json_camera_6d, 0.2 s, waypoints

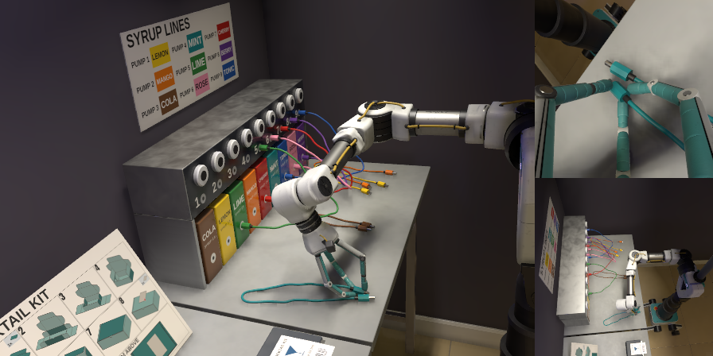R 217 278 1268, 55 80 25, -81 43 40, 20, tips 0 -24 199, 11 5 198, -11 5 199. Base. Camera 1681, -10 -91 -41
{"arm": {"position": [0.217, 0.278, 1.268], "rotation": [-0.214, 0.418, -0.883, -0.810, 0.430, 0.399], "gripper": 0.020, "thumb": [0.000, -0.024, 0.199], "index": [0.011, 0.005, 0.198], "middle": [-0.011, 0.005, 0.199]}, "base": [0.000, 0.000, 0.000]}

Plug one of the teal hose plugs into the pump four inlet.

{"arm": {"position": [0.216, 0.268, 1.263], "rotation": [-0.213, 0.418, -0.883, -0.809, 0.432, 0.399], "gripper": 0.000, "thumb": [0.000, -0.007, 0.194], "index": [-0.009, -0.005, 0.190], "middle": [0.010, -0.005, 0.191]}, "base": [0.000, 0.000, 0.000]}
